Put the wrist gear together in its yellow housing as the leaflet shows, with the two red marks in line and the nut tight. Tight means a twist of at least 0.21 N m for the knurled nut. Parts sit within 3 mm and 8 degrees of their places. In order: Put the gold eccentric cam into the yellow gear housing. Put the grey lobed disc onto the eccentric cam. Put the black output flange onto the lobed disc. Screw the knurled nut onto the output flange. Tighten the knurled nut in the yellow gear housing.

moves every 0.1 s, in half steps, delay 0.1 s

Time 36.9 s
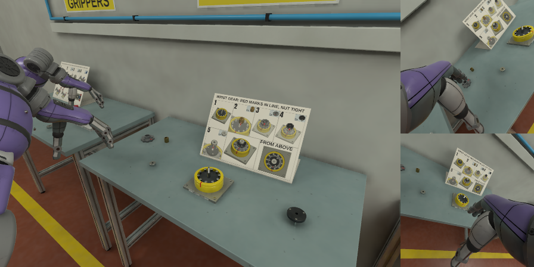C528 R425574371500600500584500555096t515488623i521606624m504606625r487607622e423565296 L382585464500600500416500445096t515512623i521394624m504394625r487393622e302576474

hold
B500499500
B502497501
B504494503
B505491504
B506488505
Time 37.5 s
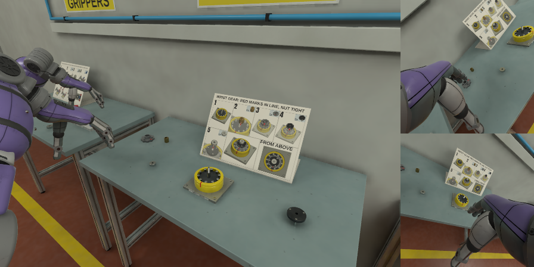C528 R426574371500600500584500555096t515488623i521606624m504606625r487607622e425565295 L383585464500600500416500445096t515512623i521394624m504394625r487393622e303576474

B508486507
B510483508
B512480509
B513477510
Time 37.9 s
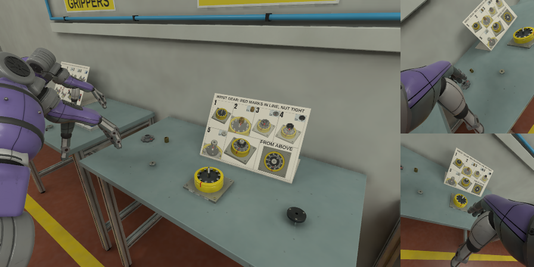C528 R432574370500600500583500556096t515488623i521606624m504606625r487607622e432565295 L387585462500600500418500443096t515512623i521394624m504394625r487393622e306576470

B514475511
B516473512
B517471514
B518469514
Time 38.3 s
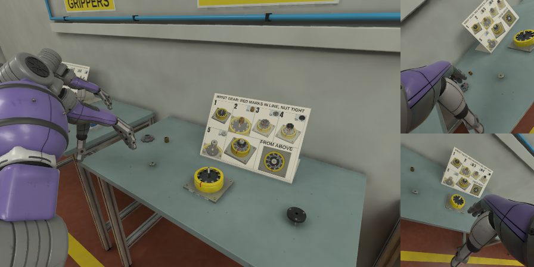C528 R442574368500600500581500559096t515488623i521606624m504606625r487607622e444565293 L394585459500600500419500441096t515512623i521394624m504394625r487393622e313576464

B519467515
B521465516
B521464516
B522462517
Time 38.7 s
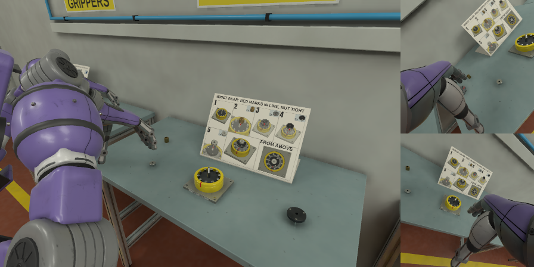C528 R455574367500600500578500563096t515488623i521606624m504606625r487607622e461565292 L403585455500600500422500437096t515512623i521394624m504394625r487393622e322576457

B522461518
B523462518
B523461518
B524460518
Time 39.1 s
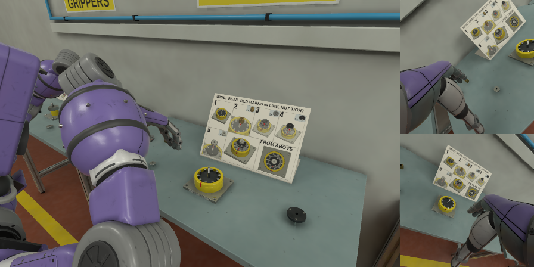C528 R471574366500600500575500567096t515488623i521606624m504606625r487607622e481565291 L415585452500600500426500433096t515512623i521394624m504394625r487393622e333576449

B523460518
B524459518
B523460518
B523461518
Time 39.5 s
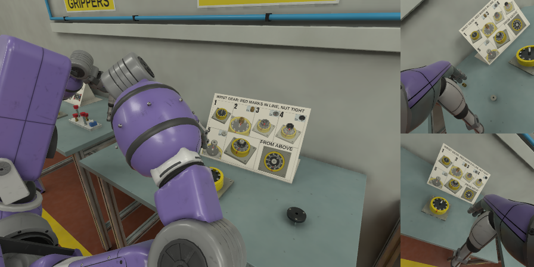C528 R488574366500600500571500570096t515488623i521606624m504606625r487607622e502565292 L427585448500600500429500429096t515512623i521394624m504394625r487393622e346576442

B523461518
B522463517
B521464516
B520465516
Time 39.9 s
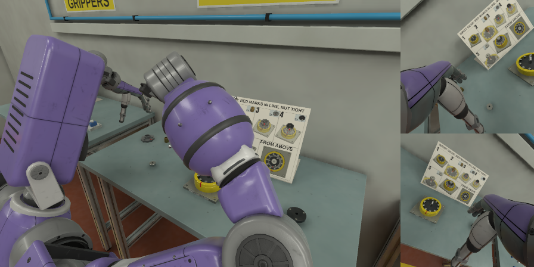C528 R504574367500600500567500574096t515488623i521606624m504606625r487607622e522565294 L439585446500600500433500426096t515512623i521394624m504394625r487393622e358576435

B519466515
B519468515
B517471513
B516473512
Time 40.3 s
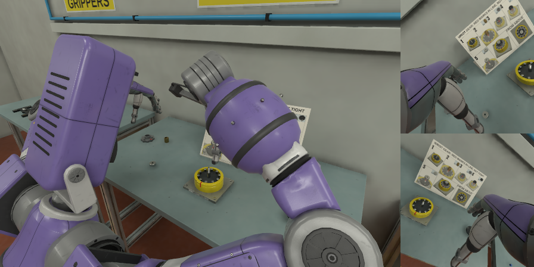C528 R520575368500600500563500577096t515488623i521606624m504606625r487607622e543565296 L450585444500600500437500422096t515512623i521394624m504394625r487393622e372576428

B515475511
B513477511
B512479510
B510482508
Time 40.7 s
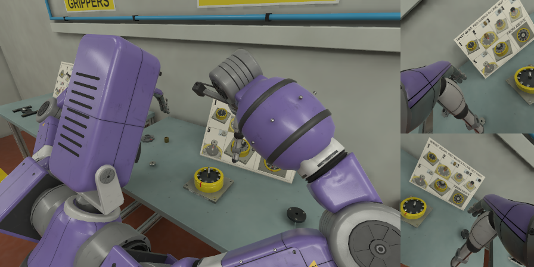C528 R529575370500600500561500579096t515488623i521606624m504606625r487607622e552565298 L457585443500600500439500421096t515512623i521394624m504394625r487393622e378576426

B509485507
B507488506
B505490504
B503493503
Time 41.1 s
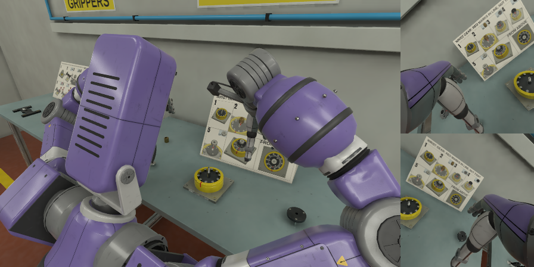C528 R536575371500600500559500581096t515488623i521606624m504606625r487607622e561565300 L462585443500600500441500419096t515512623i521394624m504394625r487393622e384576423

B502496502
hold
hold
hold
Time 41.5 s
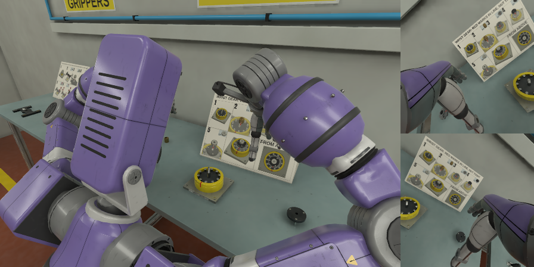C528 R537575371500600500559500581096t515488623i521606624m504606625r487607622e562565300 L463585443500600500442500419096t515512623i521394624m504394625r487393622e384576423

hold
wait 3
Lr500501500
Li501500500m501500500r500518501
Li502500500r500547490
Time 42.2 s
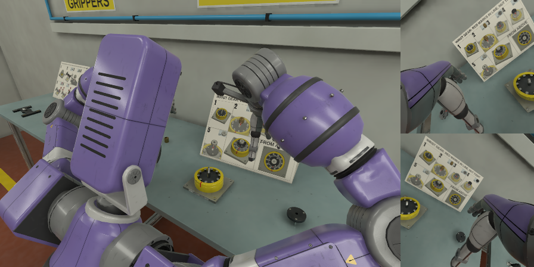C528 R537574371500600500559500581096t515488623i521606624m504606625r487607622e562565300 L463585443500600500442500419096t515512623i521394624m504394625r487393622e384576423

Lm502500500r502563461
Li502500500r503546449
Lr502519456
hold
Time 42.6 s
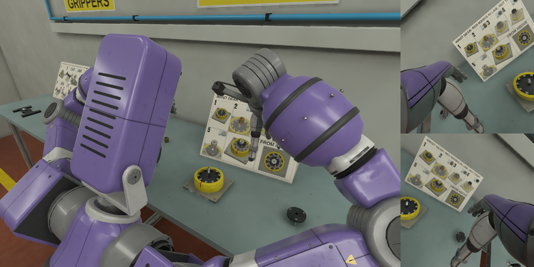C528 R537574371500600500559500581096t515488623i521606624m504606625r487607622e562565300 L463585443500600500442500419096t515512623i523394624m506394625r489457588e384576423

hold
R521500496 L498510515t500498501i500505501m500502500r500500498
R544500494 L493522535t500493501i500511501m500508500
R569500493 L490536553t500489501i500514501m500512500
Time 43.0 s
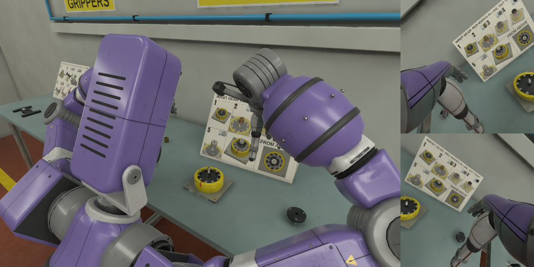C528 R538574371500600500559500581096t515488623i521606624m504606625r487607622e562566300 L463585444500600500442500419096t515512623i524396625m506394625r490459567e384576423

R585500493 L489544566t500488501i500512500m500512500
R601500490 L487550578t500487500i500511500m500512500
R609500487 L486554584t500488500i500511500m500512500
R609502487 L486556584t500488500i500511500m500512500
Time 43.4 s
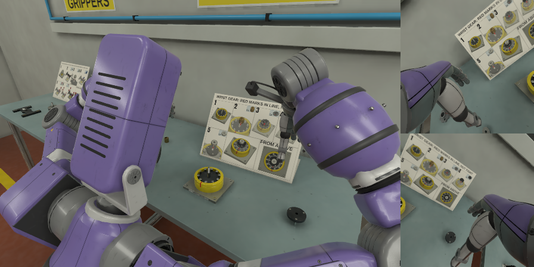C528 R556574369500600500559500581096t515488623i521606624m504606625r487607622e565571294 L461594457500600499442499419073t515498625i524412626m506408625r490459566e382582424

R608502488e504516479 L485556587t500488500i500510500m500512500
R593500490e501506486 L485556587t500490500i500505500m500505500
R576498491 L483558588t500497500i500503500m500505500
R552500494 L485556587t500498500m500503500
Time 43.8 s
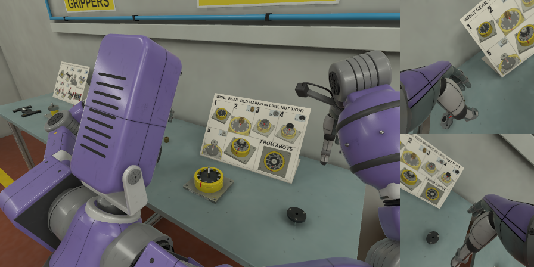C528 R578575366499600500558501581096t515488623i521606624m504606625r487607622e566575290 L458606476500600499441499419046t515484624i524424626m506422625r490459566e382587425

R533502496 L485556587t500498500i500503500r500500499e520514509
R516500500 L485556587t500489498i499507499m500506499r500500497e525512510
R504500500 L485556587t500499500i500501500m500501500r500501500e534512514
L487558583t500501500i500498500r500500501
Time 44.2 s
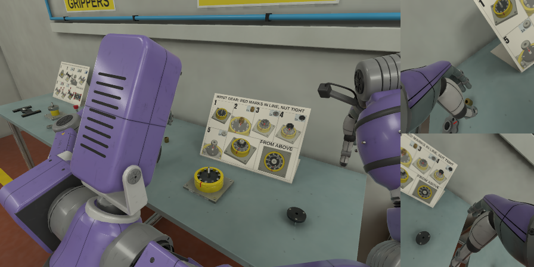C528 R586575366500600500559500581096t515488623i521606624m504606625r487607622e566576290 L454620496500600499441499419034t515477624i523429625m506427625r490459565e389591428

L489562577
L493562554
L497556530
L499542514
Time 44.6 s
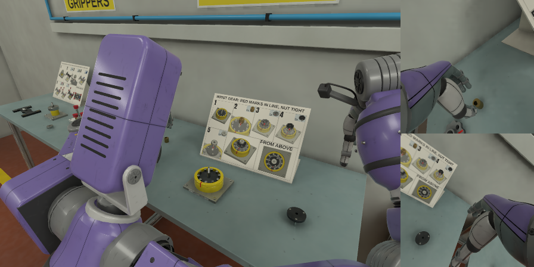C528 R586575366500600500559500581096t515488623i521606624m504606625r487607622e566576290 L451633510500600499441499419040t515481624i524426625m506426625r490459566e397596430

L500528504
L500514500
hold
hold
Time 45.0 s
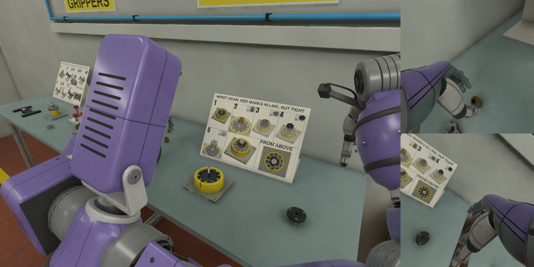C528 R586575365500600500559500581096t515488623i521606624m504606625r487607622e566576290 L451638511500600500442500419040t515481624i524426625m506426625r490459566e397598431

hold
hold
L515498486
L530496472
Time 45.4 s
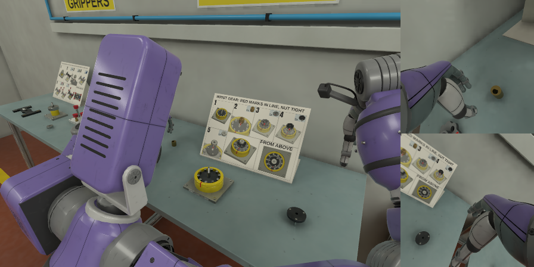C528 R586575365500600500559500581096t515488623i521606624m504606625r487607622e566576290 L451638511500600500442500419040t515481624i524426625m506426625r490459566e396598430

L543494462
L544494461500498500500
L533500470e497496499
L519508481e497498499
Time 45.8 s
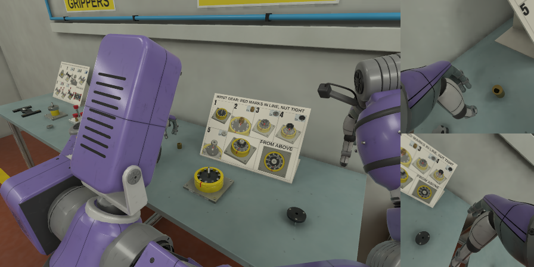C528 R586575365500600500559500581096t515488623i521606624m504606625r487607622e566576290 L459637504500600500442500419040t515481624i524426625m506426625r490459566e395598430

Le497498499
hold
L500500500
hold
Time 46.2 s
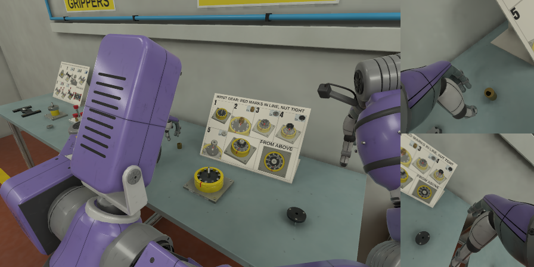C528 R586575365500600500559500581096t515488623i521606624m504606625r487607622e566576290 L461638502500600500442500418040t515481624i524426625m506426625r490459566e394597430

L502500499
L511498491
L522496482
L531494474
L533496473
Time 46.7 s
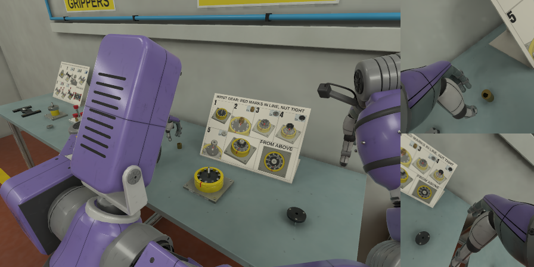C528 R586575365500600500559500581096t515488623i521606624m504606625r487607622e566576290 L464638500500600500442500418040t515481624i524426625m506426625r490459566e395597430

L525502480
L514506489
L507506496
hold
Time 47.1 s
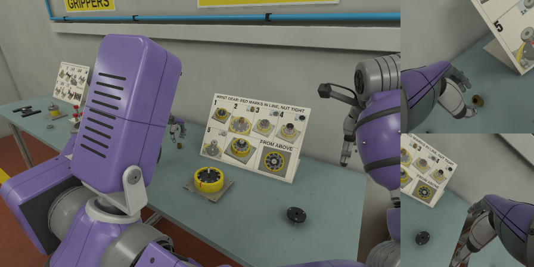C528 R586575365500600500559500581096t515488623i521606624m504606625r487607622e566576290 L469638496500600500442500418040t515481624i524426625m506426625r490459566e396597430

L500500500500502500500
hold
hold
L501516502t500497500i500503500m500503500
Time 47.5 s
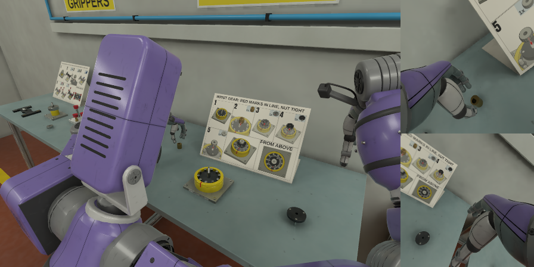C528 R586575365500600500559500581096t515488623i521606624m504606625r487607622e566576290 L469638496500600500442500419040t515481624i524426625m506426625r490459566e396597430

L504532502t500495500i500505500m500505500
L504536502i500505500
L501532502t500494500i500506500m500506500
L499522503t500490500i500505500m500505500
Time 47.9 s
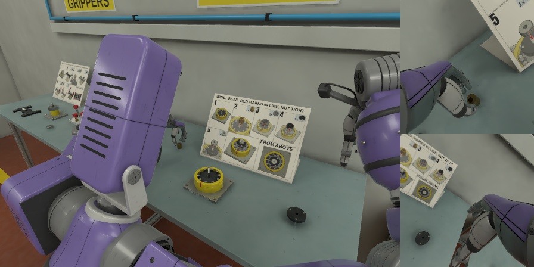C528 R586575365500600500559500581096t515488623i521606624m504606625r487607622e566576290 L470643496500600500442500419032t515477624i524430625m506430625r490459566e396599430

L500514500i500505500m500505500
L500508500t500501500i500505500m500505500
Lt500501500i500501500m500502500
Lt501493498i499504499m500503499r500500499
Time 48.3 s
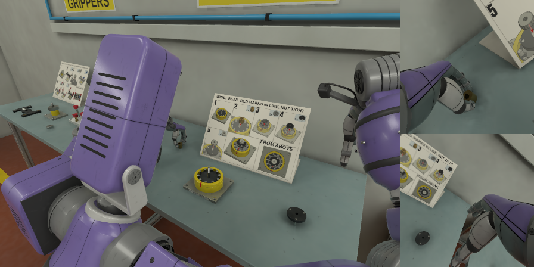C528 R586575365500600500559500581096t515488623i521606624m504606625r487607622e566576290 L470647496500600500442500419020t515470625i524435626m506436625r490459566e396601430

Lt501483495i499507497m500505497r500500497
Lt502478493i499510497m500508496
Lt502481493i499511496r500500497
L500496500t502481494m500509497r500500497
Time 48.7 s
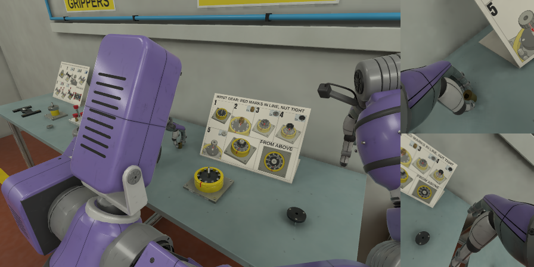C528 R586575365500600500559500581096t515488623i521606624m504606625r487607622e566576290 L470647496500600500442500419016t515468624i524436625m506438624r490459564e396601430

L500478500
L501458497i498511497r500500497e500476500
L508438486500502500500r500499497
L516428472500506500500
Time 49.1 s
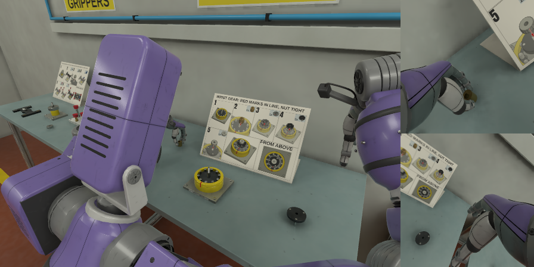C528 R586575366500600500559500581096t515488623i521606624m504606625r487607622e566575290 L470641496500600500442500419016t515468624i524436625m506438625r490459560e396597430

L529440445500512500500r500499497
L541454418500518500500
L546472406498520501500
L548478403498520501500r500499499e496486498
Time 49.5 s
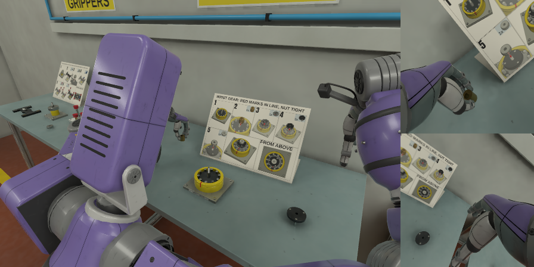C528 R586575365500600500559500581096t515488623i521606624m504606625r487607622e566575290 L475630485500600501435501424016t515468624i524436625m506438625r490458557e395594430

L551482403498520501500e502486499
L551482403500520500500e511486503
L552482400497522499500
L550480401497522499500
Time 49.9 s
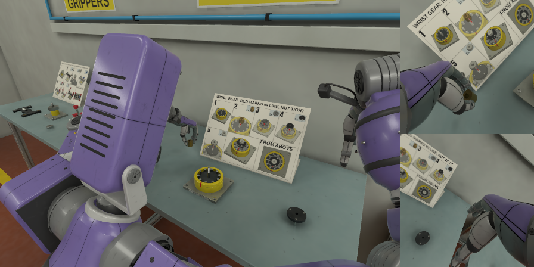C528 R586575365500600500559500581096t515488623i521606624m504606625r487607622e566576290 L486626464500600501425500434016t515468624i524436625m506438625r490457556e396592430

R500498500 L548480403500520500500
L552482400500520500500
L549484404498520501500e540482504
L548486405498520501500e542480503
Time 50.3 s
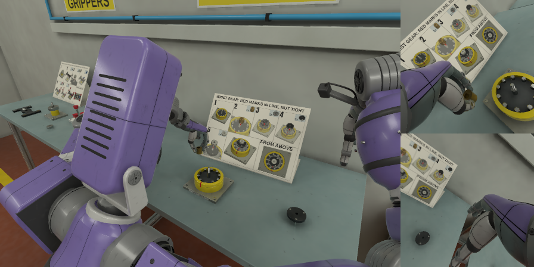C528 R586575365500600500559500581096t515488623i521606624m504606625r487607622e566576290 L498622440500600501415500448016t515468624i524436625m506438625r490457556e404588431

L541492421500518500500
L534502437499514498500
L517514466497508499500
L506522487
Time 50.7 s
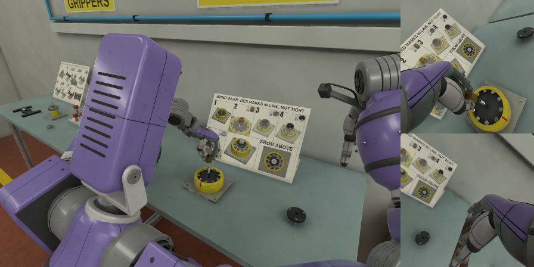C528 R586575365500600500559500581096t515488623i521606624m504606625r487607622e566575290 L505620426500600501409500458016t515468624i524436625m506438625r490457556e410587431

hold
L500506500
L500500500
hold
L498500501
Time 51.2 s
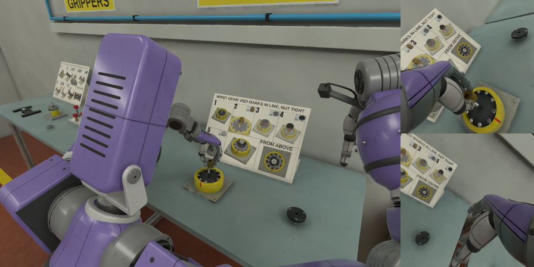C528 R586575365500600500559500581096t515488623i521606624m504606625r487607622e566575290 L506624424500600500409500459016t515468624i524436625m506438625r490457556e411588432

L497502502500502500500
L494506501
L496508500
L497510499
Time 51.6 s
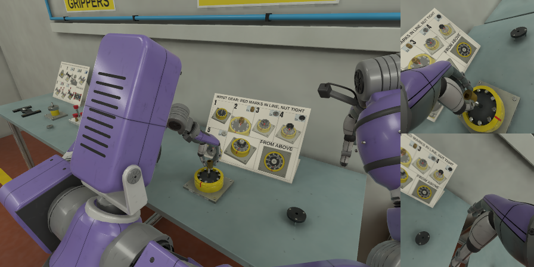C528 R586575366500600500559500581096t515488623i521606624m504606625r487607622e566575290 L505624424500600500408500460016t515468624i524436625m506438625r490457556e410589432

L500510500
L500512500t503481494i497512496
L500512500
L500512500
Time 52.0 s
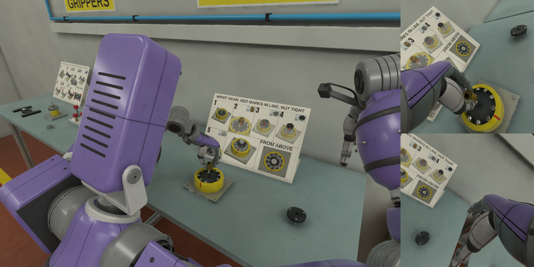C528 R586575365500600500559500581096t515488623i521606624m504606625r487607622e566575290 L505627424500600500408500460016t516468624i524436625m506438625r490457556e410590432

L500510500
L500510500
L500510500
L500512500
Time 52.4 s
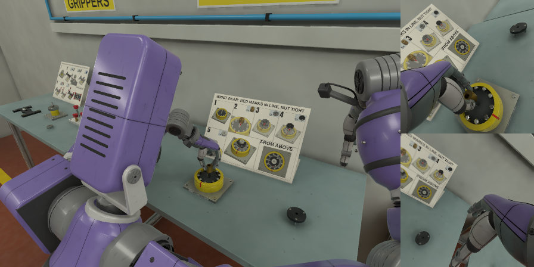C528 R586575365500600500559500581096t515488623i521606624m504606625r487607622e566575290 L505629424500600500408500460016t516468624i523436625m506438625r490457556e410591432

L500512500
L500510500
L500510500
L500510500
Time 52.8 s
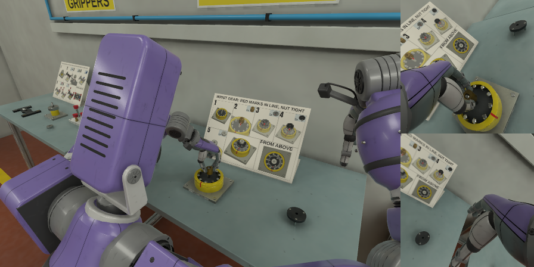C528 R586575365500600500559500581096t515488623i521606624m504606625r487607622e566575290 L505631424500600500408500460016t516468624i523436625m506438625r490457556e410593432

L500510500
L500510500
L500512500e496498500
L502512499
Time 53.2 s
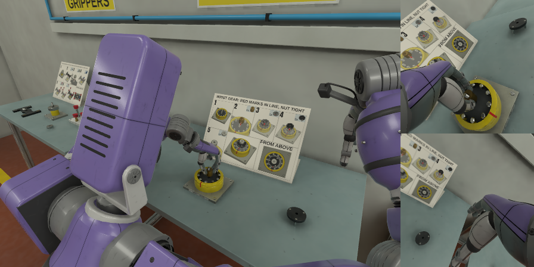C528 R586575365500600500559500581096t515488623i521606624m504606625r487607622e566575290 L505634424500600500408500460016t516468624i523436625m506438625r490457556e409594432

L502510499t501481493m500507496
L500510500
L500512500
L500510500
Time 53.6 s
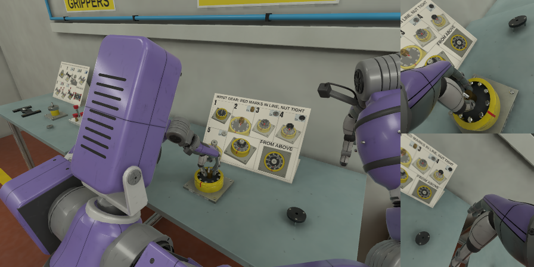C528 R586574365500600500559500581096t515488623i521606624m504606625r487607622e566576290 L505636424500600500408500460016t515468624i523436625m506438624r490457556e409594432

L500506500
hold
hold
Lt501490497i500506498m500504498
L500500500t500499500i500501500m500501500
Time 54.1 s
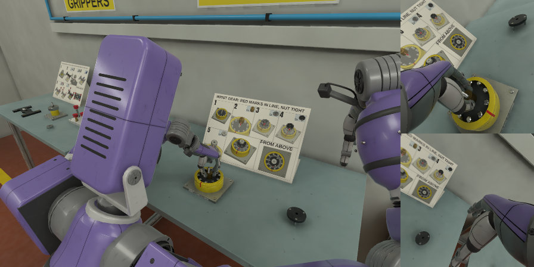C528 R586575365500600500559500581096t515488623i521606624m504606625r487607622e566576290 L505637424500600500408500460016t515469624i523437625m506438624r490457556e409595432

Lt500501500i500499500m500499500
Lt500502500i499498500m500498500
Lt500502500i499498500m500498500
Lt500502500i500497500m500497500
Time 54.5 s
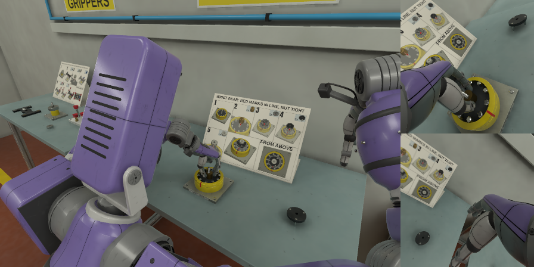C528 R586575365500600500559500581096t515488623i521606624m504606625r487607622e566576290 L505637424500600500408500460021t515471624i523434625m506436624r490457556e409595432

Lt500503500i500496500m500496500
Lt500503500i500498500r500501502
L502496499t500503500i500499500r500501505
L500478500t500507500i500494500m500493501r500503507
L499458503t500511500i500490500m500489501r500502506
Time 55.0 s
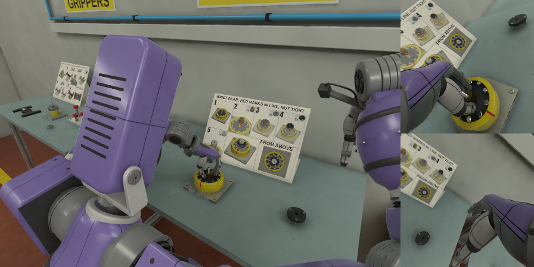C528 R586575365500600500559500581096t515488623i521606624m504606625r487607622e566576290 L505637424500600500408500460028t515474624i523431625m506432624r490458558e409595432

L495436508502498499500r500501505
L488424515500494500500
L466438540500484500500e473470493
L444466565500474500500e448482492
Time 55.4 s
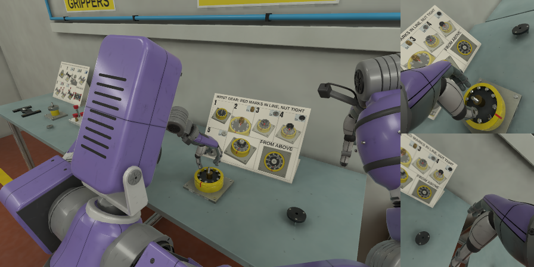C528 R586575365500600500559500581096t515488623i521606624m504606625r487607622e566576290 L504624426500600500409500458048t515485624i523422625m507422625r490460565e409589432

L431488582500466500500
L429504583500466500500
L427510584501466502500
L429510583501466502500
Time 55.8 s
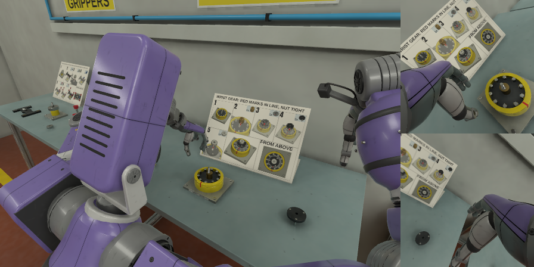C528 R586575365500600500559500581096t515488623i521606624m504606625r487607622e566575290 L491621442501600500421500439049t515485624i523421625m507421625r490460566e397588430

L428510586500464500500
Re499500498 L429510583500466500500e459504487
L427510584501466502500e461502486
L429508583501466502500e473506491
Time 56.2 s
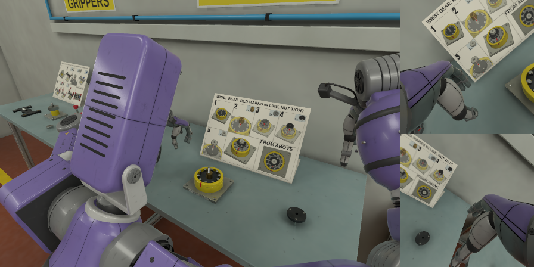C528 R586575366500600500559500581096t515488623i521606624m504606625r487607622e566575290 L475623460500600500439500421049t515485624i523421625m507421625r490460566e387591427

L427510584500466500500e479506492
L427510584500466500500
L427510584501466502500
L427510584501466502500
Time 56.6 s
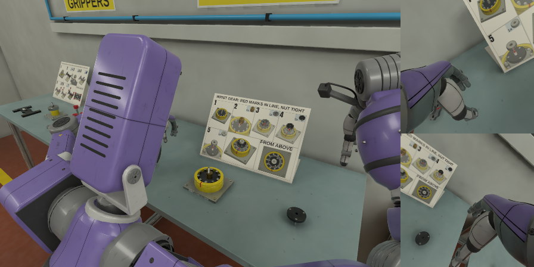C528 R586574366500600500559500581096t515488623i521606624m504606625r487607622e566575290 L460625478500600499460499408049t515485624i523421625m507421625r490460566e382592425

L429510583503466501500
L429510583503466501500
L430510585500466500500e514494508
L432510584500466500500
